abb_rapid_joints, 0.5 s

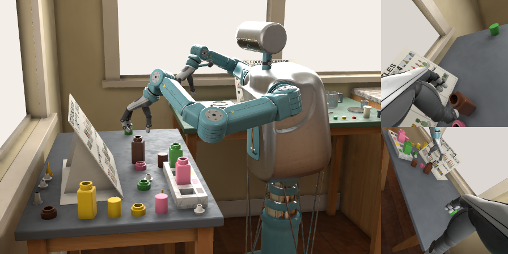R joints 105 94 -68 130 -79 73 -171, 399 -336 182, 0 0 -100, 87 50 0, 96, tips 15 -12 123, 21 106 124, 4 106 125. L joints 88 24 -57 90 54 -87 35, 614 87 137, -1 0 -100, -94 34 1, 58, tips 15 -10 124, 22 -82 126, 4 -83 125. Torso joints 230. Base. Camera 605 1711 588, -11 -96 -26, -99 11 1
T_ROB_R: MoveAbsJ [104.9,93.6,-68.4,129.9,-79.3,72.8,-170.8], vmax, fine, tool0;
T_ROB_R: g_MoveTo 96.0;
T_ROB_R: Set_thumb [15.0,-11.9,123.1];
T_ROB_R: Set_index [21.2,105.6,124.2];
T_ROB_R: Set_middle [4.1,106.2,125.3];
T_ROB_L: MoveAbsJ [87.7,23.6,-57.2,90.1,54.0,-87.3,34.8], vmax, fine, tool0;
T_ROB_L: g_MoveTo 57.5;
T_ROB_L: Set_thumb [15.2,-10.4,124.5];
T_ROB_L: Set_index [21.6,-82.5,125.8];
T_ROB_L: Set_middle [3.9,-83.3,125.1];
Set_torso [229.7];
Set_base [0.0,0.0,0.0];

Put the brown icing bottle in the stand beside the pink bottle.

T_ROB_R: MoveAbsJ [104.8,93.6,-68.5,129.9,-79.2,72.7,-170.9], vmax, fine, tool0;
T_ROB_L: MoveAbsJ [86.5,22.6,-58.3,90.0,50.4,-87.1,39.2], vmax, fine, tool0;
T_ROB_L: Set_thumb [15.3,-10.5,123.7];
T_ROB_L: Set_index [21.6,-82.3,125.8];
